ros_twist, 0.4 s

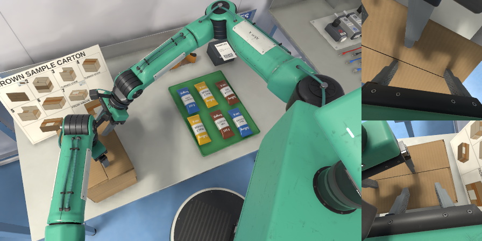R 651 -86 237, 37 49 -79, 80 -60 0, 56. L 626 5 206, 0 1 -100, -92 39 0, 100. Base. Camera 296 197 1051, 11 -45 -88, -92 -38 7

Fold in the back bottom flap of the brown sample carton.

right_twist: {linear: {x: -0.031, y: -0.206, z: 0.043}, angular: {x: -0.44, y: 0.33, z: 0.02}}
right_gripper: {position: 0.056}
left_twist: {linear: {x: -0.001, y: -0.001, z: 0.000}, angular: {x: 0.00, y: 0.00, z: 0.00}}
left_gripper: {position: 0.100}
cmd_vel: {linear: {x: 0.000, y: 0.000}, angular: {z: 0.000}}
